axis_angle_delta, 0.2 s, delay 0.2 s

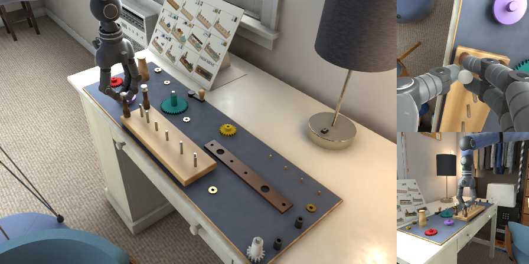R 568 -104 124, -1 0 -100, 93 36 -1, 2, tips 0 -14 177, 15 9 177, -15 12 178. Base. Camera 402 -949 701, 33 67 -66, 89 -45 -1

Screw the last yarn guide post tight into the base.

position: 0.1 0.0 -0.2; rotation: -0.60 -0.77 -0.22 0.5; gripper: 1.1; thumb: 0.0 -0.5 -0.1; index: 0.0 0.9 0.1; middle: 0.0 0.6 0.0
base: 0.0 0.0 0.0
